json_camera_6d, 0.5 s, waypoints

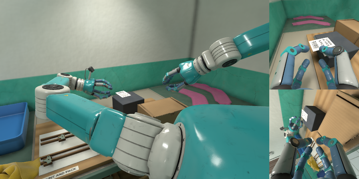R 128 -21 620, -65 41 64, -4 82 -57, 18, tips 0 -16 123, 16 0 123, 0 15 123, -15 0 123. L -131 4 828, 93 18 33, 37 -40 -84, 36, tips 0 25 123, 25 0 123, 0 -25 123, -25 0 123. Base. Camera 415, 0 -93 -37
{"right": {"position": [0.128, -0.021, 0.620], "rotation": [0.761, 0.393, 0.515, -0.043, 0.824, -0.565], "gripper": 0.018, "thumb": [0.000, -0.016, 0.123], "index": [0.016, 0.000, 0.123], "middle": [0.000, 0.015, 0.123], "ring": [-0.015, 0.000, 0.123]}, "left": {"position": [-0.131, 0.004, 0.828], "rotation": [0.025, -0.899, 0.436, 0.374, -0.396, -0.838], "gripper": 0.036, "thumb": [0.000, 0.025, 0.123], "index": [0.025, 0.000, 0.123], "middle": [0.000, -0.025, 0.123], "ring": [-0.025, 0.000, 0.123]}, "base": [0.000, 0.000, 0.000]}

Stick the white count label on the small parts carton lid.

{"right": {"position": [0.129, -0.021, 0.621], "rotation": [0.766, 0.383, 0.516, -0.032, 0.825, -0.565], "gripper": 0.018, "thumb": [0.000, -0.016, 0.123], "index": [0.016, 0.000, 0.123], "middle": [0.000, 0.016, 0.123], "ring": [-0.015, 0.000, 0.123]}, "left": {"position": [-0.101, 0.011, 0.840], "rotation": [0.025, -0.899, 0.437, 0.375, -0.397, -0.838], "gripper": 0.020, "thumb": [0.000, 0.016, 0.123], "index": [0.016, 0.000, 0.123], "middle": [0.000, -0.016, 0.123], "ring": [-0.017, 0.000, 0.123]}, "base": [-0.001, 0.000, 0.001]}
